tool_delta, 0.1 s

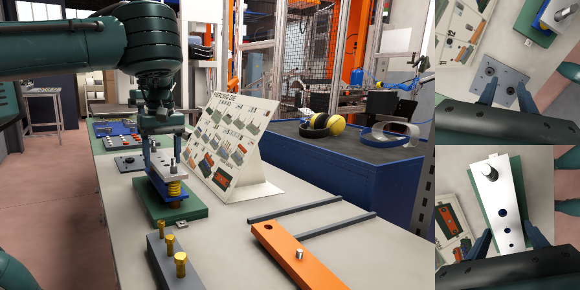R -139 224 690, 0 100 1, -90 0 -44, 67. L -225 180 924, 0 100 0, -75 0 -66, 40. Base. Camera 337, 0 25 97, 100 -1 0

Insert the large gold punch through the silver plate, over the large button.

R500501492499501500500 L500500500 B500500500
